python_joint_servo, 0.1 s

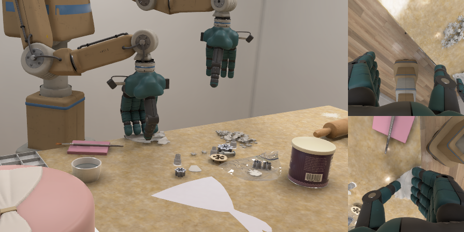R joints 17 22 95 20 -108 -120, 491 -360 38, 4 -5 -100, -59 80 -7, 29, tips 0 -29 180, 43 26 183, 14 26 183, -14 26 183, -43 26 183. L joints 71 -7 31 8 -96 114, 664 -9 155, 0 0 -100, 0 -100 0, 156, tips 0 97 180, 43 -93 183, 14 -93 183, -14 -93 183, -43 -93 183. Torso joints 691. Camera 815 -1515 456, -19 94 -30, 97 22 6
right.servo_j([0.289, 0.392, 1.658, 0.354, -1.882, -2.102])
right.gripper.move(0.029)
right.move_thumb(0.000, -0.029, 0.180)
right.move_index(0.043, 0.026, 0.183)
right.move_middle(0.014, 0.026, 0.183)
right.move_ring(-0.014, 0.026, 0.183)
right.move_little(-0.043, 0.026, 0.183)
left.servo_j([1.236, -0.122, 0.533, 0.140, -1.675, 1.992])
left.gripper.move(0.156)
left.move_thumb(0.000, 0.097, 0.180)
left.move_index(0.043, -0.093, 0.183)
left.move_middle(0.014, -0.093, 0.183)
left.move_ring(-0.014, -0.093, 0.183)
left.move_little(-0.043, -0.093, 0.183)
torso.move(0.691)

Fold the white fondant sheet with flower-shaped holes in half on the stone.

right.servo_j([0.281, 0.377, 1.656, 0.325, -1.864, -2.109])
right.move_thumb(0.000, -0.029, 0.181)
left.servo_j([1.237, -0.122, 0.530, 0.141, -1.673, 1.992])
